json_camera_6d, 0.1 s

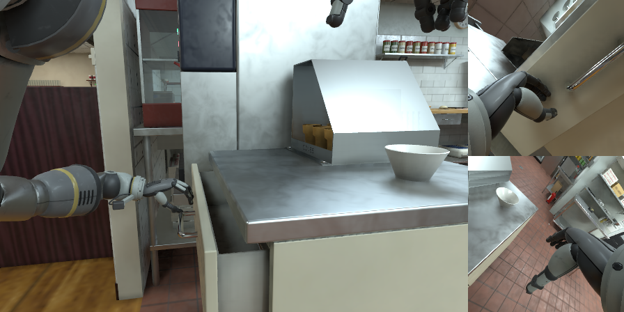R 138 -126 255, 1 98 19, 98 -4 17, 81, tips 13 -10 103, 18 89 104, 3 89 105, -11 90 102, -24 88 86. L -133 134 757, 66 70 26, -73 69 0, 24, tips 13 -21 105, 18 -58 105, 3 -57 105, -10 -58 102, -23 -60 92. Camera 1028, -1 -98 -19
{"right": {"position": [0.138, -0.126, 0.255], "rotation": [-0.175, -0.188, 0.966, 0.984, -0.041, 0.171], "gripper": 0.081, "thumb": [0.013, -0.010, 0.103], "index": [0.018, 0.089, 0.104], "middle": [0.003, 0.089, 0.105], "ring": [-0.011, 0.090, 0.102], "little": [-0.024, 0.088, 0.086]}, "left": {"position": [-0.133, 0.134, 0.757], "rotation": [0.174, 0.186, -0.967, -0.726, 0.687, 0.002], "gripper": 0.024, "thumb": [0.013, -0.021, 0.105], "index": [0.018, -0.058, 0.105], "middle": [0.003, -0.057, 0.105], "ring": [-0.010, -0.058, 0.102], "little": [-0.023, -0.060, 0.092]}}

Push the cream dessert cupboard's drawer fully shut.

{"right": {"position": [0.139, -0.125, 0.254], "rotation": [-0.175, -0.188, 0.966, 0.984, -0.041, 0.171], "gripper": 0.081, "thumb": [0.013, -0.010, 0.103], "index": [0.018, 0.089, 0.104], "middle": [0.003, 0.089, 0.105], "ring": [-0.011, 0.090, 0.102], "little": [-0.024, 0.088, 0.086]}, "left": {"position": [-0.100, 0.133, 0.762], "rotation": [0.174, 0.188, -0.967, -0.728, 0.686, 0.003], "gripper": 0.026, "thumb": [0.013, -0.021, 0.105], "index": [0.018, -0.058, 0.105], "middle": [0.003, -0.062, 0.106], "ring": [-0.010, -0.058, 0.102], "little": [-0.023, -0.060, 0.092]}}
